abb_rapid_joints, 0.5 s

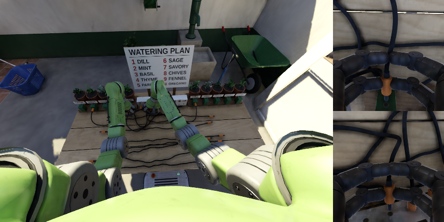R joints -25 23 17 64 153 125 74, 528 89 43, -6 29 -95, 0 96 29, 0, tips 18 -3 130, 18 6 130, -18 12 130, -18 -12 130. L joints 7 4 41 64 124 143 27, 524 251 41, -4 0 -100, 0 100 0, 0, tips 19 7 130, 18 -7 130, -18 -13 129, -18 9 129. Torso joints 711. Base. Camera 103 -3 743, 53 -3 -85, -6 -100 0
T_ROB_R: MoveAbsJ [-24.8,23.4,17.3,64.5,153.1,125.4,73.8], vmax, fine, tool0;
T_ROB_R: g_MoveTo 0.0;
T_ROB_R: Set_thumb [18.2,-2.7,130.2];
T_ROB_R: Set_index [18.4,6.4,130.1];
T_ROB_R: Set_middle [-18.4,12.3,130.0];
T_ROB_R: Set_ring [-18.4,-11.7,129.6];
T_ROB_L: MoveAbsJ [6.6,3.7,40.5,63.8,123.7,142.9,27.3], vmax, fine, tool0;
T_ROB_L: g_MoveTo 0.0;
T_ROB_L: Set_thumb [18.6,7.1,129.8];
T_ROB_L: Set_index [18.4,-7.2,130.4];
T_ROB_L: Set_middle [-18.4,-13.4,128.8];
T_ROB_L: Set_ring [-18.4,9.2,128.8];
Set_torso [711.0];
Set_base [0.0,0.0,0.0];

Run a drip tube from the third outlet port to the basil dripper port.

T_ROB_R: MoveAbsJ [-24.4,25.6,16.5,62.3,153.5,124.8,73.1], vmax, fine, tool0;
T_ROB_R: Set_thumb [18.3,16.9,113.2];
T_ROB_R: Set_index [18.4,-23.1,104.6];
T_ROB_R: Set_middle [-18.4,-15.5,107.6];
T_ROB_R: Set_ring [-18.4,15.8,107.7];
T_ROB_L: MoveAbsJ [6.5,5.7,39.2,62.6,124.5,142.1,28.0], vmax, fine, tool0;
T_ROB_L: Set_thumb [18.5,-11.2,114.8];
T_ROB_L: Set_index [18.4,22.2,105.6];
T_ROB_L: Set_middle [-18.4,15.0,108.6];
T_ROB_L: Set_ring [-18.4,-17.5,108.2];
Set_base [-0.1,0.0,0.0];
